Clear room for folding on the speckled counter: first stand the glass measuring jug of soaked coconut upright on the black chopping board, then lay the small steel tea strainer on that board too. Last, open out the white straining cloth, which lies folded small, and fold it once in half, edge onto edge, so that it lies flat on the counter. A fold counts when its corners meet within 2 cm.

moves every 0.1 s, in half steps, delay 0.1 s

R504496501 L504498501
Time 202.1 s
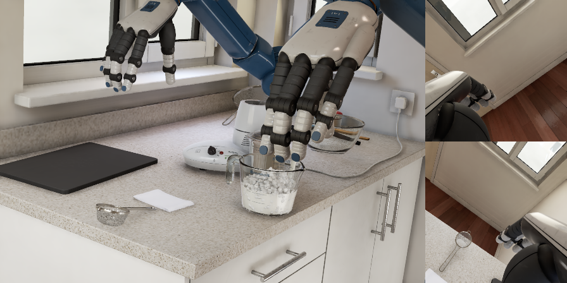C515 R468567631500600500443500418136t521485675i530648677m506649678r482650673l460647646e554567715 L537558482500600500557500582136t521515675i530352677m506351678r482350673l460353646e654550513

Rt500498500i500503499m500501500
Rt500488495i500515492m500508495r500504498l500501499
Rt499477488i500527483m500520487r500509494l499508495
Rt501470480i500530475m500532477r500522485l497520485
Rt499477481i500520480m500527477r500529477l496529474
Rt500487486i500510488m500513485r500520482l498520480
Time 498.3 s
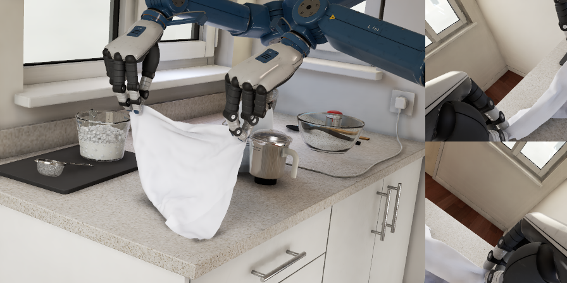C515 R460580635500600500445500417000t522556677i534573678m509571678r485561580l469559572e551536742 L521581593491599512580500559000t521446677i534429678m509429679r486439580l469441572e634539527

R458432439 L457432435500494502500e474410471
R457434435 L457436435500492502500e478418479
R456438433498502500500 L456440433500492502500e479414483
R456442431 L456442431502492501500e482426488
R456448433497502503500 L457444428500492502500e484432494
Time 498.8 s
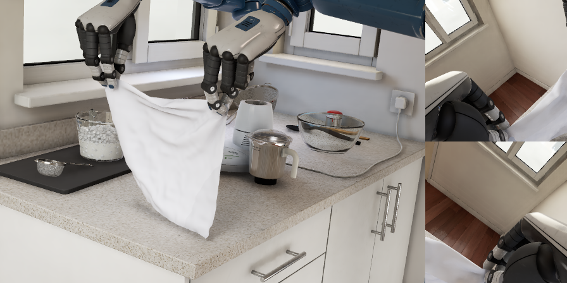C515 R448566620501600501444502417000t522556677i534574678m509571678r485561580l469559572e530519731 L509566578490599513577500564000t521446677i534429678m509429679r486439580l469441572e629515518

R462458440 L463454437500494502500e485438498
R466462449 L468462448500496502500e488450501
R476472463 L478474460499496502500
R484480477 L485482473
R496490491 L495488489
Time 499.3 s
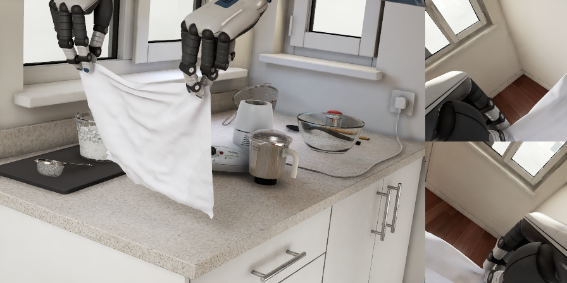C515 R437555603501600501443502418000t522556677i534574678m509571678r485561580l469559572e516492721 L498555561489599513573499568000t521446677i534429678m509429679r486439580l469441572e626500516

R502494500
hold
hold
hold
hold
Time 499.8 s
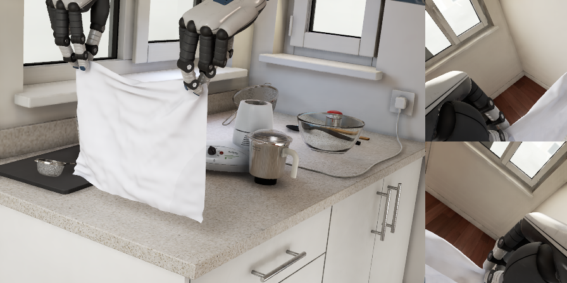C515 R436554602500600500443500418000t522556677i534574678m509571678r485561580l469559572e515488719 L497555560488599512573500568000t521446677i534429678m509429679r486439580l469441572e626500516

R509498502 L504498499
R511498503 L504498499
R512496505
hold
L504496501
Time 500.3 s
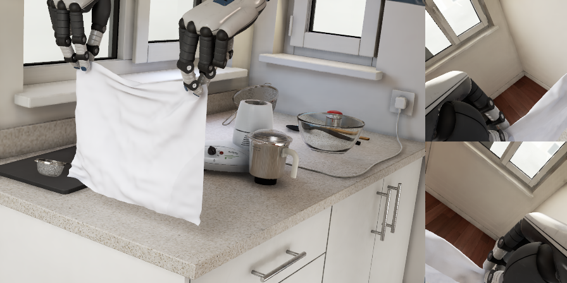C515 R436554602500600500443500418000t522556677i534574678m509571678r485561580l469559572e515490720 L497555560488599512573500568000t521446677i534429678m509429679r486439580l469441572e626500516

hold
R507498502
hold
hold
hold
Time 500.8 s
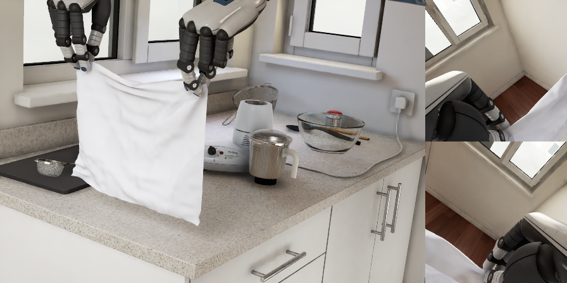C515 R436554602500600500443500418000t522556677i534574678m509571678r485561580l469559572e515490720 L497555560488599512573500568000t521446677i534429678m509429679r486439580l469441572e627500516

hold
hold
hold
hold
hold
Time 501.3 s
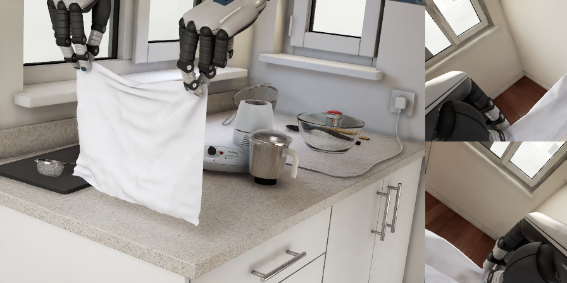C515 R436554602500600500443500418000t522556677i534574678m509571678r485561580l469559572e515490720 L497555560488599512573500568000t521446677i534429678m509429679r486439580l469441572e626500516

hold
hold
hold
hold
hold
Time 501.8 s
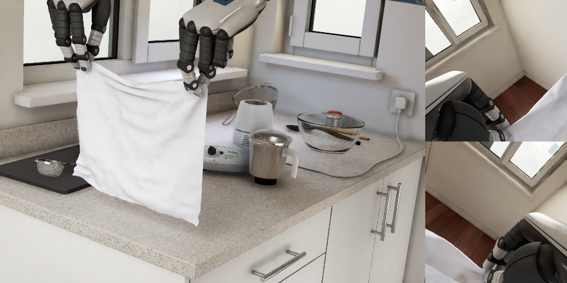C515 R436554602500600500443500418000t522556677i534574678m509571678r485561580l469559572e515490720 L497555560488599512573500568000t521446677i534429678m509429679r486439580l469441572e626500516

hold
hold
hold
hold
hold
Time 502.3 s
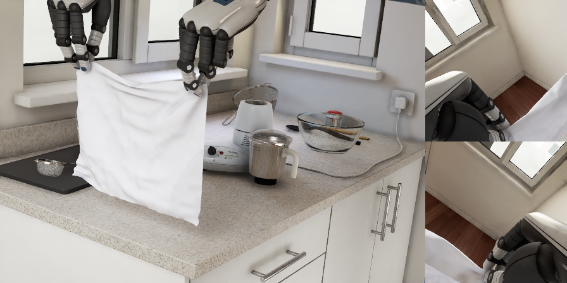C515 R436554602500600500443500418000t522556677i534574678m509571678r485561580l469559572e515490720 L497555560488599512573500568000t521446677i534429678m509429679r486439580l469441572e626500516

hold
hold
hold
hold
hold
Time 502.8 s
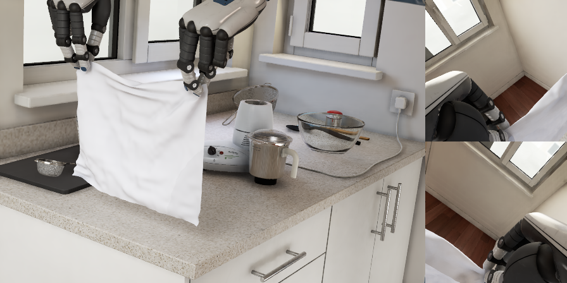C515 R436554602500600500443500418000t522556677i534574678m509571678r485561580l469559572e515490720 L497555560488599512573500568000t521446677i534429678m509429679r486439580l469441572e626500516

hold
hold
hold
hold
hold
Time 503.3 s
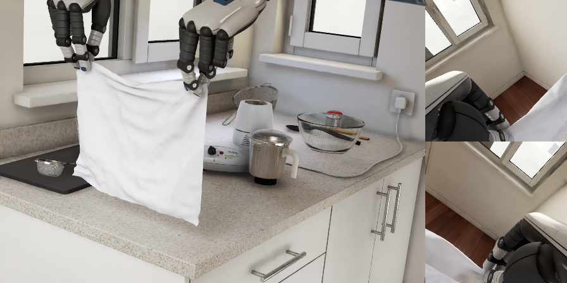C515 R436554602500600500443500418000t522556677i534574678m509571678r485561580l469559572e515490720 L497555560488599512573500568000t521446677i534429678m509429679r486439580l469441572e626500516

hold
hold
hold
hold
hold
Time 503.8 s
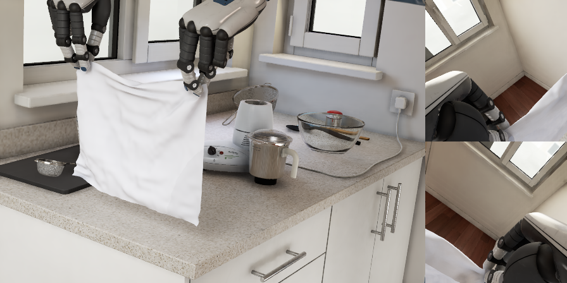C515 R436554602500600500443500418000t522556677i534574678m509571678r485561580l469559572e515490720 L497555560488599512573500568000t521446677i534429678m509429679r486439580l469441572e626500516

hold
R507512504 L507512502
R508528508 L507528504
R509542512 L510540508
R510546514 L511544512
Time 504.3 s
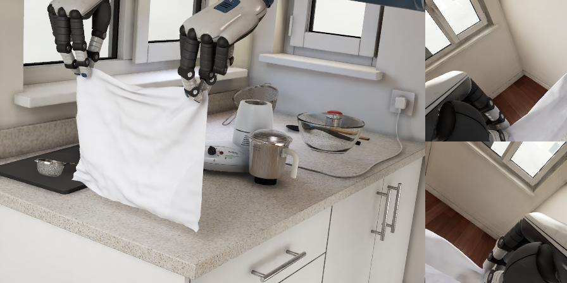C515 R436559603500600500443500418000t522556677i534574678m509571678r485561580l469559572e515490720 L498559560488599512573500568000t521446677i534429678m509429679r486439580l469441572e627502516

R516548521e505512505 L517548516e497526511
R521546526e512534514 L520546522500502500500e499524511
R529544532 L526544530500504500500e502528508
R534542537 L532544535e504530507
R538542544 L533540541500504500500e502528510
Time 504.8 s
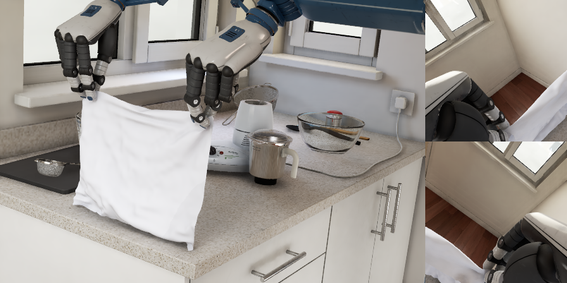C515 R440572609500600499443499418000t522557677i534574678m509571678r485561580l469559572e520503724 L502572566489599513574500567000t521446677i534429678m509429679r486439580l469441572e628509516

R538538546502500500500 L535538547e501528512
R539538550 L538540550500504500500e502540516
R539538550 L540540552500504500500e507562521
R540540552 L539540554502504500500e506562525
R540542554 L539540556501504498500e507564529
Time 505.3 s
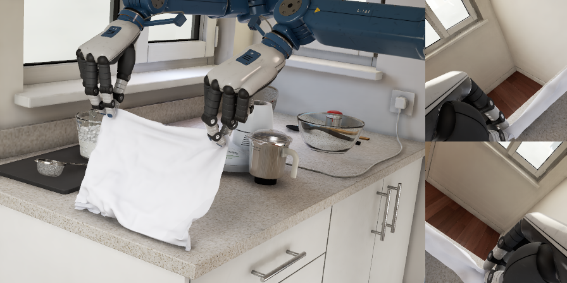C515 R449583622499600499443499418000t522557677i534574678m509571678r485561580l469559572e533521734 L511583579488598513576500565000t521446677i534429678m509429679r486439580l469441572e631519518

R543544555 L539542556500506498500e508568533
R543546555 L541546558e510564532
R540544554 L541544558500506500500e514568538
R540542552 L539542554498506500500e516568539
R540540552 L538542552498504499500e520572545
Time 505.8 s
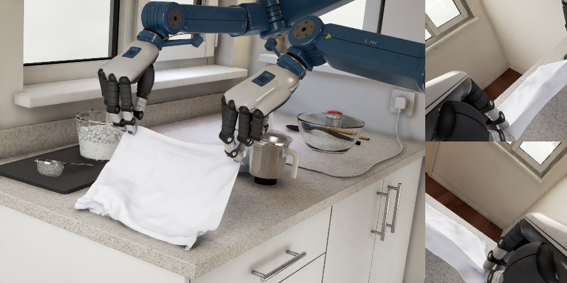C515 R459596637499600500443499418000t522557677i534574678m509571678r485561580l469559572e549532743 L521595594490599514579500561000t521446677i534429678m509429679r486439580l469441572e635537525

R540538552 L538542552500504498500e520568545
R538538550 L538540552500506500500e524570547
R539538548 L537536548500506500500e523560544
R537536548 L537536546e521550542
R535532547 L537534546500504500500e522552546
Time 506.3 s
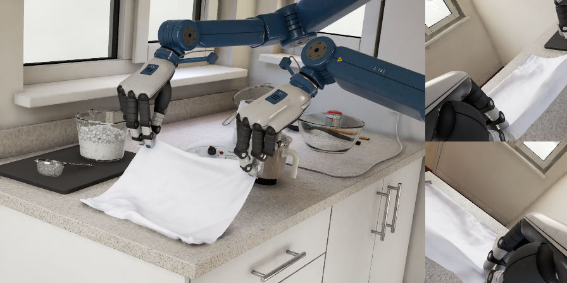C515 R469607651500600500443500418000t522557677i534574678m509571678r485561580l469559572e564537750 L531606607491599513582500557000t521446677i534429678m509429679r486439580l469441572e642555535

R534528545 L537530546498504499500e520548546
R534522543 L534524543e518542547
R531520540 L529520540e521542550
R525520533e537524499 L525522535498502500500e523542550
R518524520e531544486 L518526522e515528535
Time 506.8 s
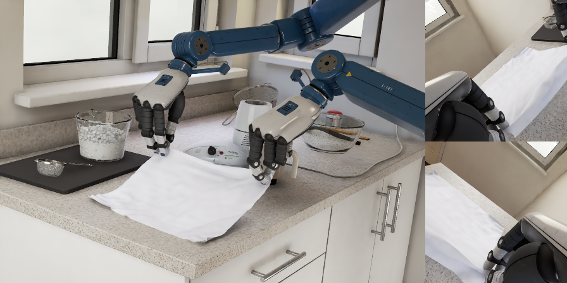C515 R477613661500600500443500418000t522557677i534574678m509571678r485561580l469559572e577539755 L538613618492599512583500556000t521446677i534429678m509429679r486439580l469441572e648568546

R510526508e516538483 L509528510
R502528500 L502528500
R500528498 L500528498
R499526496 L499528496
R501524496 L499526496500500500500
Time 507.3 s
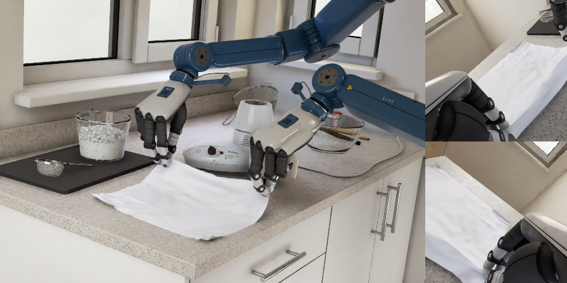C515 R478622663500600500443500418000t522557677i534574678m509571678r485561580l469559572e582546752 L540622620492599512584500555000t521446677i534429678m509429679r486439580l469441572e652573551

R500522494 L499524494
R500522492 L499522494
R498520492 L498520492
R496514493 L497516495
R499506496 L499510496
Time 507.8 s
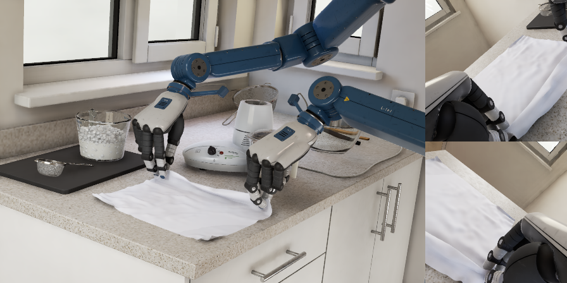C515 R477629662501600500443501418000t522557677i534574678m509571678r485561580l469559572e581549750 L538629618493599512584500555000t521446677i534429678m509429679r486439580l469441572e653574551

hold
hold
hold
hold
R502498500
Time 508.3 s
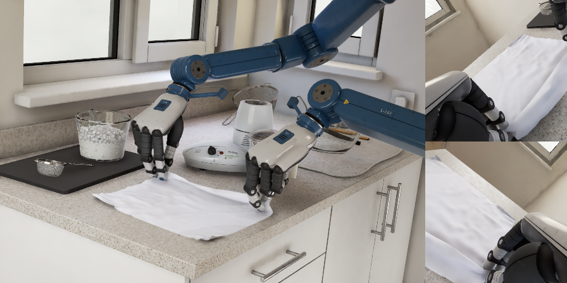C515 R477629661500600500443500418000t522557677i534574678m509571678r485561580l469559572e580549749 L538630618492599512584500555000t521446677i534429678m509429679r486439580l469441572e654574552

R500498498 L500496502
R498496499
hold
hold
hold
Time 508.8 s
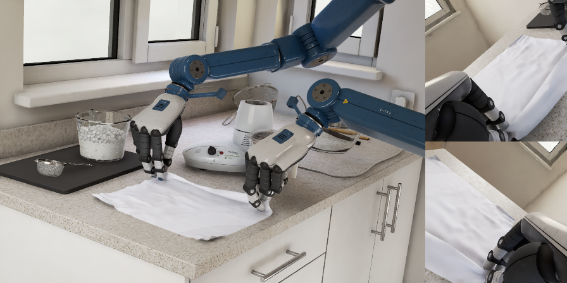C515 R476629661500600500443500418000t522557677i534574678m509571678r485561580l469559572e580549749 L538629618492599512584500555000t521446677i534429678m509429679r486439580l469441572e654574552

hold
hold
hold
hold
hold
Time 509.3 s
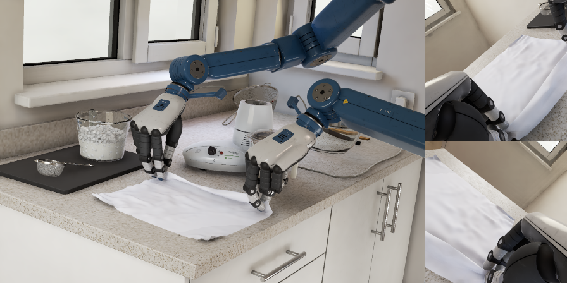C515 R476629661500600500443500418000t522557677i534574678m509571678r485561580l469559572e580549749 L538629618492599512584500555000t521446677i534429678m509429679r486439580l469441572e654574552

hold
hold
hold
hold
hold
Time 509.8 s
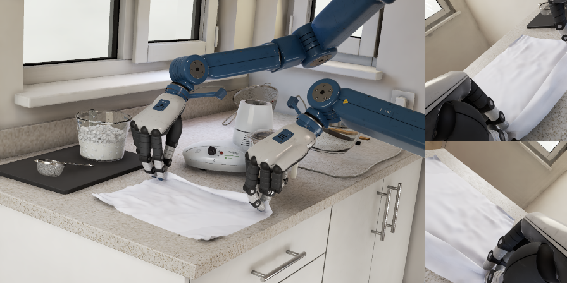C515 R476629661500600500443500418000t522557677i534574678m509571678r485561580l469559572e580549749 L538629618492599512584500555000t521446677i534429678m509429679r486439580l469441572e654574552

hold
hold
hold
hold
hold
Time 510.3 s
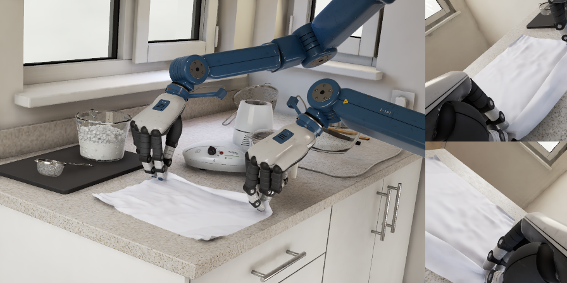C515 R476629661500600500443500418000t522557677i534574678m509571678r485561580l469559572e580549749 L538629618492599512584500555000t521446677i534429678m509429679r486439580l469441572e654574552

hold
hold
hold
hold
hold
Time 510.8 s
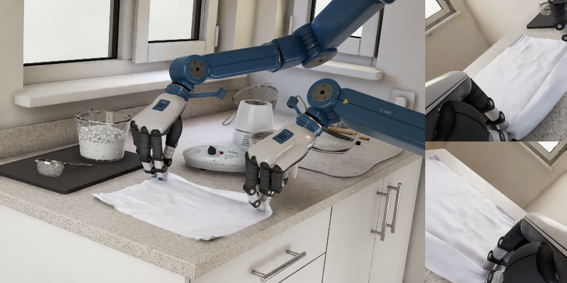C515 R476629661500600500443500418000t522557677i534574678m509571678r485561580l469559572e580549749 L538629618492599512584500555000t521446677i534429678m509429679r486439580l469441572e654574552

hold
hold
hold
hold
hold
hold
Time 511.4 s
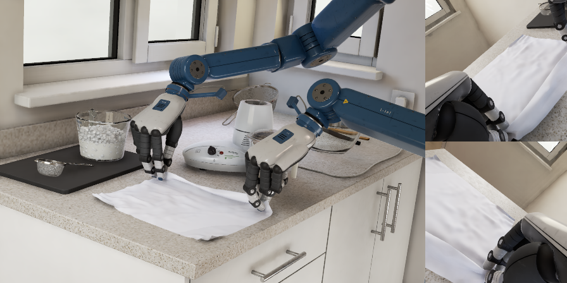C515 R476629661500600500443500418000t522557677i534574678m509571678r485561580l469559572e580549749 L538629618492599512584500555000t521446677i534429678m509429679r486439580l469441572e654574552

hold
hold
hold
hold
hold
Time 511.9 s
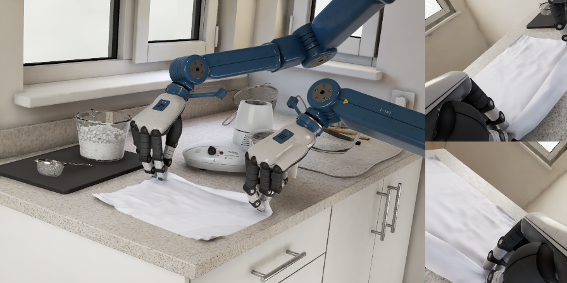C515 R476629661500600500443500418000t522557677i534574678m509571678r485561580l469559572e580549749 L538629618492599512584500555000t521446677i534429678m509429679r486439580l469441572e654574552

hold
hold
hold
hold
hold
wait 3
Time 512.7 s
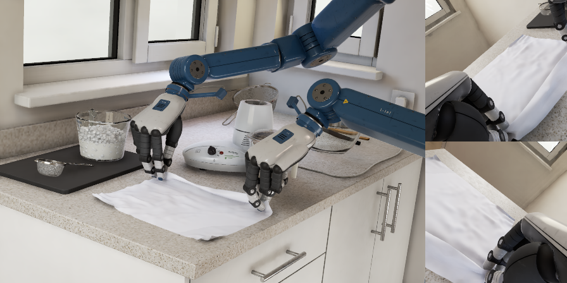C515 R476629661500600500443500418000t522557677i534574678m509571678r485561580l469559572e580549749 L538629618492599512584500555000t521446677i534429678m509429679r486439580l469441572e654574552

hold
R505502505 L507502502498502500500
R506506509 L510508506496504499500e492494502
R506508509498500500500 L510510508496504499500
R506508509 L510506506496504501500
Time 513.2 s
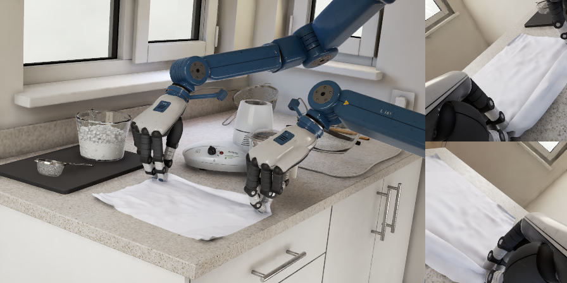C515 R477631662500600500443500418000t522557677i534574678m509571678r485561580l469559572e580550749 L539631619493599510585501553000t521446677i534429678m509429679r486439580l469441572e653574552

R508508506 L509506504
R507504504 L507504502498502499500
L507504502
L504504501500500500500
R502500501
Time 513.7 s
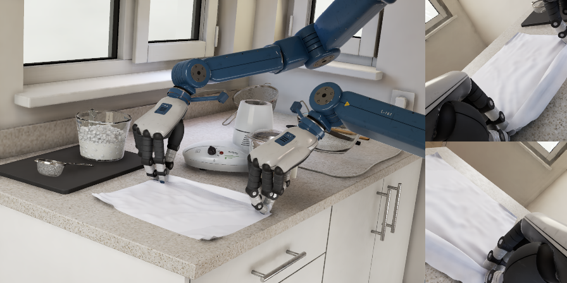C515 R477632663500600499443499418000t522557677i534574678m509571678r485561580l469559572e582550749 L540632620493599508586502552000t521446677i534429678m509429679r486439580l469441572e653574552

hold
hold
R505500503t500506498i499498499m500499499r500500501l500500501 L506502500t501493497i500501499m500501498r500501501l500500501
R506500507t500492500i500512501m500513500r500498506l501498505 L509502504t500506499i501487502m501486501r500503504l500500504
R509500510t499478500i500525500m500528500r500497512l501497509 L512502505t500521500i501476502m500478501r500501508l501503510
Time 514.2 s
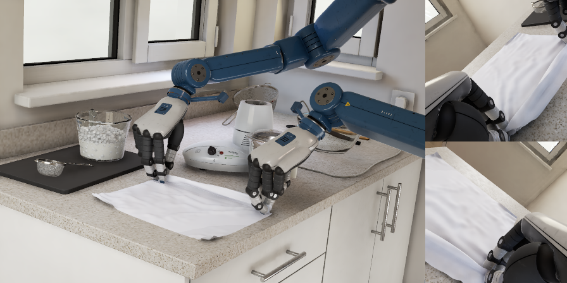C515 R477632663500600499443499418000t522557677i534575679m509572678r486560581l468559573e582550749 L540632620493599508586502552000t522445677i534428678m509428678r486439580l469441573e653574552

R511500512t499474501i501522501m499523500l501497509 L514500507t500525501i500475501m501473502r500503511l501502506
R511500512t499475500i500517499m500518500r500499506 L514500505t500521500i499486498m499479500r500502508l500501503
R509500510t500482499i499515498r500500503 L512500505t500513499i499490498m499480499r500502505l500500502e507510513
R509500510t500488499i499510499l501500502 L512500505t499509499m499485499e508512516
R509498510i500502500 L512500507m500496500r500500501l501500502
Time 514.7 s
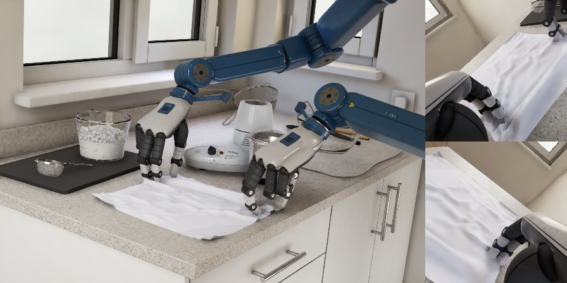C515 R479632666500600499443499418058t521525676i534606677m509602678r486557593l469555583e584549750 L543632622493599508586502552055t522473676i533400678m508393677r486443593l469443582e655576553

R511498512t500503500i500501501m500499500 L514500507t500502500m501505501l501500502
R511498512t500511500i500499500m500497499r500500499l500500499 L514500507t500494500i500502499m501501500l501501502
R508498508t501515500i500498500m500495499r500500496l501500496 L512500505t501489500i500504500m500501500r500499497l500501498
R505498505t501512499l501501496 L509500502t501488499i500504499m500501499r500500496l501500496
R503492503i500497500r500500496l501501496 L506494500i500503500r500500496
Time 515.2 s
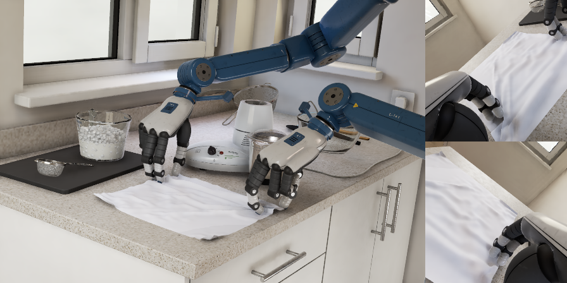C515 R481632668500600499443499418047t522534676i534605678m509599677r486557591l470556582e587549752 L545632623493599508586502552051t522468676i533400678m509392677r486443592l470444582e657577554

R502482501t500503500i500497500m500498500r500500496l501501496 L504484501t500495500i500503500m500502500r500500496l501499496
R502470500t499500500i500498500r500501496 L502472501m500502500r500500496
R504462499t499492501i500500501m500505501r500500503l500498504 L502462500t499508502i500494501m500503501r500500503l500502504
R504468501i500501500m500506501r500500504l500498505 L502466501t499508501r500501505l500502504
Li500495500r500500503l500501504
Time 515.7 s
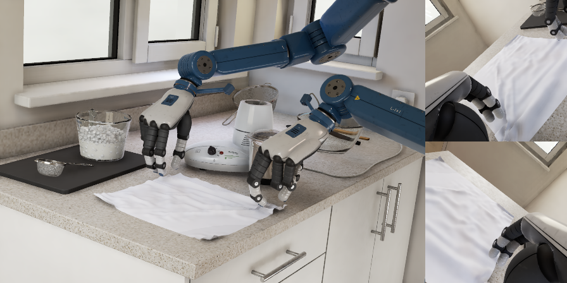C515 R481626669500600499443499418047t521534676i534603678m509600678r486557589l470555580e587547753 L546626623493599508586502552047t522467676i533400678m509396678r486444590l470445581e657577553

Rr500500503l500500502 Lr500500503l500500502
R502498500r500500503l500500502 L502498500l500500502
Rl500501502 Lr499499502l500499502
Le486488493
Le476478486
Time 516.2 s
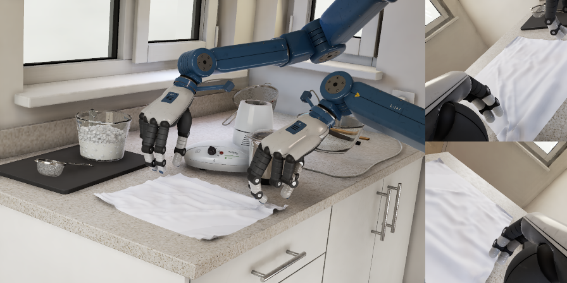C515 R481626669500600499443499418052t521530676i534603678m509603678r486557593l469555584e587546753 L546625623493599508586502552052t521470676i533397678m509397678r486443594l469445585e656577553

Le472472480
Le470472481
R504498499 L500500502e474474486
R508506498 L496506499498500499500e484490504
R510516499499500502500 L491514498e495504520
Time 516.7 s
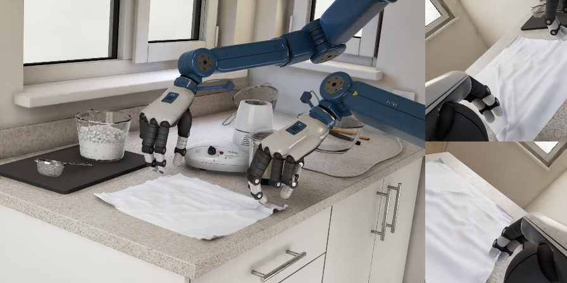C515 R481626669500600499443500418052t521530676i534603678m509603678r486558593l469556585e587546753 L545626623493599508585502552052t521470676i533397678m509397678r486443594l469444585e651571547

R512522499 L489522499496500499500
R512518499 L489520499496500499500
R508514498 L493516498e485492508
R506510499 L498512499e485488500
R504508499 L502508500e490490501
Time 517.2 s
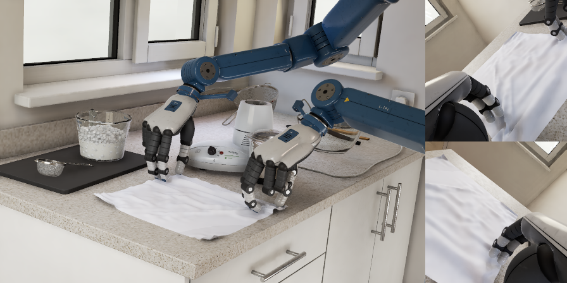C515 R483631668499600499443499418052t521530676i534603678m509603678r486558593l469556585e589548752 L542631622495600505585502552052t521470676i533397678m509397678r486443594l469444585e649571551

R502506500 L504506501e495496503
R502502501 L504504501e495500505
R502502501 Le496502507
L502504500498500500500t500502500
Rt500499501 Lt500502501
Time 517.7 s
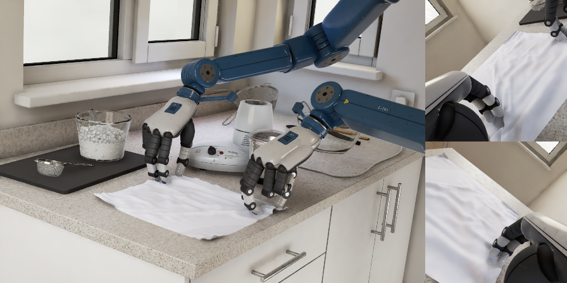C515 R483632668499600499443499418052t521530676i534603678m509603678r486558593l469556585e589549752 L542632622494600505585502552051t521469676i533397678m509397678r486443594l469444585e648570550

R502502501t500497501i500503500m500503500 L504502501t500505501i500498500m500498500
R505502505t500493501i500505500m500505500 L507504502t500509501i500494500m500494500
R508502506t500492500 L512504505t500514500i500491500m500491500
R508502506t500491500 L514504507t500516500i500492500m500492500
R506502507t500492500 L514504507t500514500m500495500
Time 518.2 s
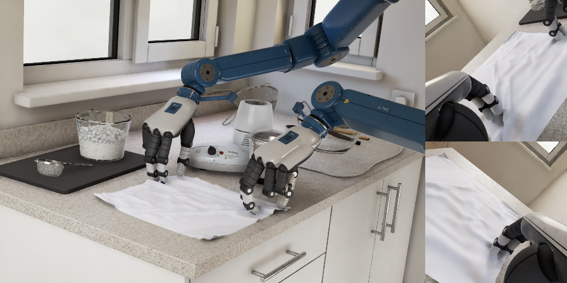C515 R483632668499600499443499418059t521527676i534608678m509607678r486558593l469556585e589549752 L543632623495600505585502552067t521478677i534389678m509389678r486443594l469444585e649570550

Rt500493501 L512504505
R505498503 L509500502
R504484501 L506486500t500503500
R501468496t499497500 L501470496t500499500i500501500m500501500e501504506
R488456478499502502500t500502500 L488456478500496502500t500492500i500502500m500503500r500500498l501500498
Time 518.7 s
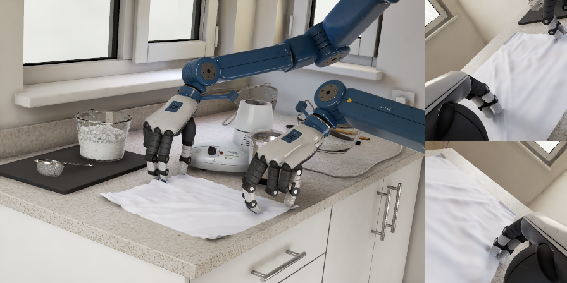C515 R484631669499600499443499418066t522521677i534608678m509608678r486558593l469556585e590548753 L544631624495600505585502552081t521488677i534386678m509386678r486443594l469444585e649570550

R475456459499504502500t500504499 L476454461500490500500t500487500i500504500m500504499r500500496l501499496
R460464442498504500500 L463464443498488500500t500498500i500499500m500499500r500500501l501500500e491494504
R452478434498502500500t500503500 L457478435498488500500t500500499i500501500m500501500r500500502e501504510
R450488432498502500500 L456490431499488502500t500502500i500497500m500497500
R452494434499502502500 L453494429499486502500m500498500
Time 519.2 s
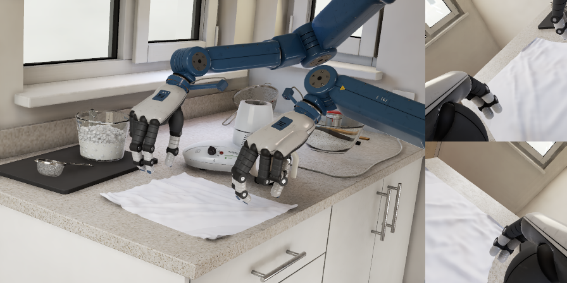C515 R474622655499600498441497419062t522524677i534608678m509608678r486558593l469556585e579549749 L535622610494600504581502559071t521481676i534388678m509388678r486443594l470444584e649570550

R455498435 L457500428499484502500e475474490
R455502437 L459504430499482502500e472472488
R459508442 L463510435499484502500e473472490
R467512451 L467514444500486502500e474474496
R477508465 L477510456500488502500e482482501
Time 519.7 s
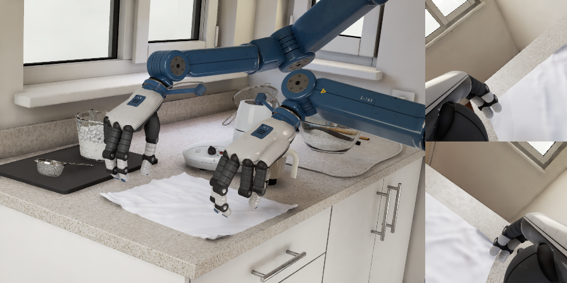C515 R461624639499600498440497420062t522525677i534608678m509608678r486558593l469556585e562552737 L523624592493600503571503570074t521481677i534386678m509386678r486443594l470444584e645565547

R486504479 L487506472499492502500
R496500493 L498502490
R504498499 L502498500
hold
hold
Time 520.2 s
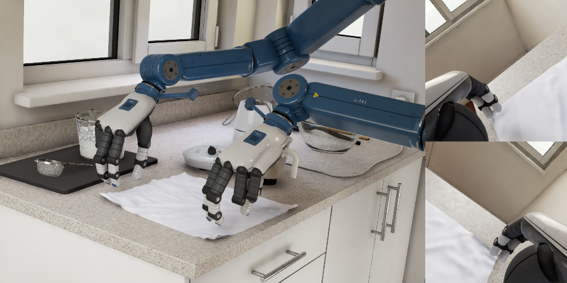C515 R458626635498600497440497420062t522525677i534608678m509608678r486558593l469556585e558554733 L520626587493600502568503573074t521481677i534386678m509386678r486443594l470444584e643563547

hold
L502498500e486486495
Le480474486
Le478468485
Le478470487
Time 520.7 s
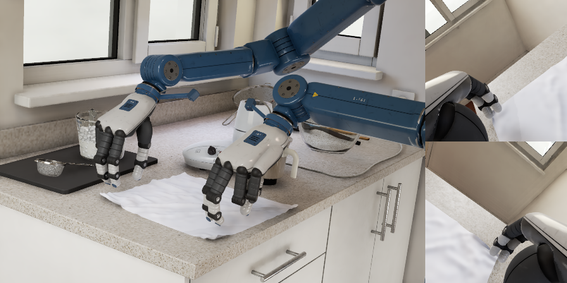C515 R458626635498600497440496420062t522525677i534608678m509608678r486558593l469556585e558554733 L520626587492600502568504573074t521481677i534386678m509386678r486443594l470444584e641561545

R507506502 L507504502499498496500
R510514506502500500500 L509514504499494494500
R512520507 L512520505499494494500e485494520
R512520507 L512520505499494496500e481488515
R509516504 L507514502498496499500e482486509
